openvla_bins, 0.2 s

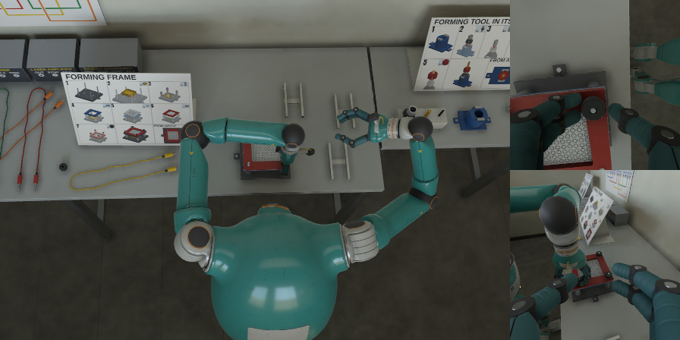R 267 -131 1605, -89 -5 46, 20 -94 29, 40, tips 0 -29 146, 12 28 146, -12 28 146. L 103 -26 1791, -5 33 94, -12 93 -34, 32, tips 0 25 145, 12 -24 146, -12 -24 147. Base. Camera 1784, 4 -33 -94

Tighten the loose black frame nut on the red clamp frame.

128 128 128 128 128 128 82 128 128 128 128 128 128 128 128 128 129 128 128 132 98 43 64 128 128 128 128 128 128 128 128 128 128 128 128
